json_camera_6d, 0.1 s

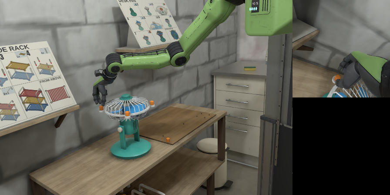R -215 22 1252, -1 97 25, -61 -20 76, 28, tips 15 25 124, 24 68 125, 7 68 126, -10 41 65. Base. Camera 613, -7 -96 -27
{"arm": {"position": [-0.215, 0.022, 1.252], "rotation": [-0.790, 0.146, -0.595, -0.612, -0.204, 0.764], "gripper": 0.028, "thumb": [0.015, 0.025, 0.124], "index": [0.024, 0.068, 0.125], "middle": [0.007, 0.068, 0.126], "ring": [-0.010, 0.041, 0.065]}, "base": [0.000, 0.000, 0.000]}

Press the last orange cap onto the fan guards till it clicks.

{"arm": {"position": [-0.210, -0.014, 1.276], "rotation": [-0.802, 0.161, -0.575, -0.595, -0.285, 0.751], "gripper": 0.028, "thumb": [0.015, 0.025, 0.125], "index": [0.024, 0.068, 0.125], "middle": [0.007, 0.069, 0.126], "ring": [-0.010, 0.041, 0.065]}, "base": [0.000, 0.000, 0.000]}
